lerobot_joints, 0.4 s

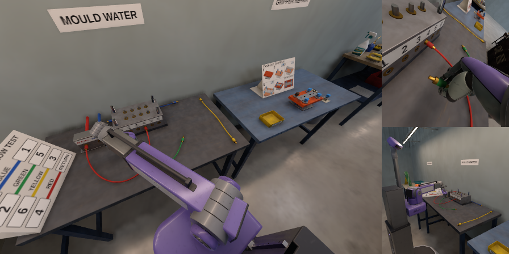R joints -20 87 131 -28 -97 122, 647 116 87, 14 11 -98, -19 -97 -14, 11, tips 13 33 123, 24 60 122, 6 59 123, -8 28 65, -17 31 56. Torso joints 710. Base. Camera 19 124 808, 53 -40 -75, -60 -80 0
{"j1.pos": -19.5, "j2.pos": 87.0, "j3.pos": 130.7, "j4.pos": -28.1, "j5.pos": -97.0, "j6.pos": 122.3, "grip.pos": 12, "thumb_x.pos": 13.5, "thumb_y.pos": 33.3, "thumb_z.pos": 122.6, "index_x.pos": 24.2, "index_y.pos": 60.0, "index_z.pos": 122.4, "middle_x.pos": 6.3, "middle_y.pos": 58.9, "middle_z.pos": 123.2, "ring_x.pos": -8.0, "ring_y.pos": 28.4, "ring_z.pos": 64.5, "little_x.pos": -16.6, "little_y.pos": 30.5, "little_z.pos": 55.8, "t1.pos": 710.2, "forward.pos": 0.0, "left.pos": 0.0, "turn_left.pos": 0.0}

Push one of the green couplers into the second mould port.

{"j1.pos": -16.9, "j2.pos": 85.3, "j3.pos": 156.9, "j4.pos": -28.1, "j5.pos": -94.3, "j6.pos": 122.1, "grip.pos": 0, "thumb_x.pos": 16.5, "thumb_y.pos": 48.4, "thumb_z.pos": 117.6, "index_x.pos": 23.2, "index_y.pos": 54.0, "index_z.pos": 121.4, "middle_x.pos": 5.8, "middle_y.pos": 51.3, "middle_z.pos": 120.0, "ring_x.pos": -8.1, "ring_y.pos": 28.5, "ring_z.pos": 62.9, "little_x.pos": -16.1, "little_y.pos": 30.5, "little_z.pos": 56.5, "t1.pos": 710.3, "forward.pos": 0.0, "left.pos": 0.0, "turn_left.pos": 0.0}
